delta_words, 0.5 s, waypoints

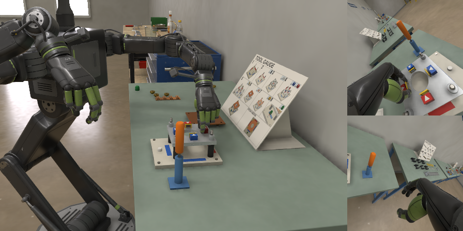R -206 268 665, 0 100 0, 80 0 -60, 41, tips 15 19 124, 24 75 125, 6 75 126, -10 40 66, -21 39 60. L 101 421 941, 0 100 0, -13 0 99, 9, tips 15 -30 124, 15 -65 126, 6 -44 70, -10 -41 62, -21 -39 56. Base. Camera 517, 1 37 93, 100 -2 0

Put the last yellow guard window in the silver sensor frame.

R right 0 open 2t500496500i500504500m500504500r500500500l500500500 L down 2 close 9t500496499i500503499m500500500r500500500l500500500 B500500500
